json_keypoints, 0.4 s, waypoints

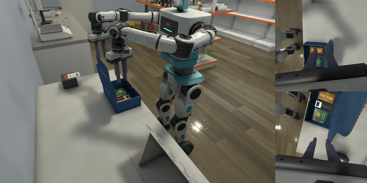R 567 -139 1049, -4 0 -100, 97 24 -4, 36. L 538 196 1048, -3 0 -100, 96 27 -2, 30. Base. Camera 761 954 1522, -31 -75 -58, -92 39 -1
{"right": {"points": [571.8, -138.3, 1168.8, 540.3, -145.2, 1049.9, 594.3, -132.0, 1047.8]}, "left": {"points": [541.6, 196.3, 1167.9, 562.6, 203.1, 1047.3, 514.3, 189.6, 1048.5]}, "base": [0.0, 0.0, 0.000]}

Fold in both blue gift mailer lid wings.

{"right": {"points": [617.2, -132.3, 1162.2, 585.2, -134.2, 1043.2, 640.7, -130.4, 1041.3]}, "left": {"points": [592.4, 203.3, 1163.7, 613.0, 205.2, 1042.8, 563.0, 201.7, 1044.7]}, "base": [0.0, 0.0, 0.001]}
